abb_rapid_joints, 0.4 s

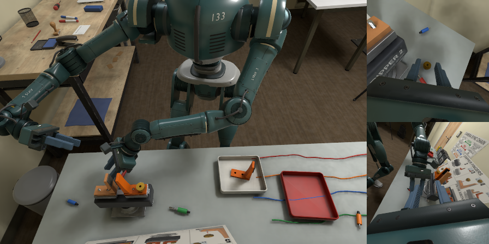R joints 63 49 -57 49 -40 98 -142, 528 -303 996, -7 94 -33, 67 29 69, 38. L joints 57 -10 -75 61 -143 47 20, 530 -228 853, 44 -56 -70, -79 -62 -1, 36. Torso joints 396. Base. Camera 780 153 1502, -61 -22 -76, -27 96 -7
T_ROB_R: MoveAbsJ [63.0,49.4,-56.6,48.9,-40.4,98.2,-141.9], vmax, fine, tool0;
T_ROB_R: g_MoveTo 38.0;
T_ROB_L: MoveAbsJ [56.5,-9.9,-75.1,61.4,-143.3,47.2,20.4], vmax, fine, tool0;
T_ROB_L: g_MoveTo 35.8;
Set_torso [395.8];
Set_base [0.0,0.0,0.0];

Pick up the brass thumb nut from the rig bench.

T_ROB_R: MoveAbsJ [63.0,49.4,-56.6,48.8,-40.5,98.2,-141.9], vmax, fine, tool0;
T_ROB_L: MoveAbsJ [55.2,-13.6,-76.0,52.5,-142.8,41.7,17.5], vmax, fine, tool0;
T_ROB_L: g_MoveTo 34.2;
